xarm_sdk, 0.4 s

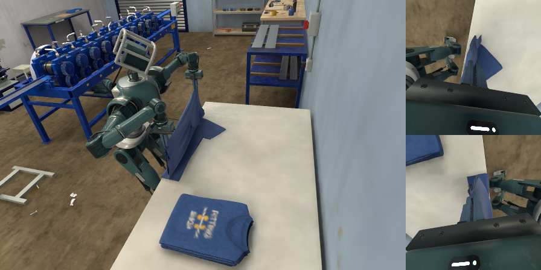R 314 -310 1047, 3 0 -100, -100 0 -3, 4. L 277 313 1048, 3 1 -100, 100 0 3, 4. Base. Camera 823 -1233 1817, -26 77 -58, 96 27 -7
right.set_servo_cartesian([314.4, -310.0, 1046.9, -178.0, -0.1, -90.3])
right.set_gripper_position(28)
left.set_servo_cartesian([276.6, 313.2, 1048.4, 178.3, -0.6, 90.1])
left.set_gripper_position(31)
base.move(0.0, 0.0, 0.0)

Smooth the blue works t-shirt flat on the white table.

right.set_servo_cartesian([316.7, -309.7, 1041.9, -178.1, -0.2, -90.3])
right.set_gripper_position(6)
left.set_servo_cartesian([274.4, 312.8, 1043.0, 178.5, -0.7, 90.1])
left.set_gripper_position(0)
base.move(0.1, 0.0, 0.0)
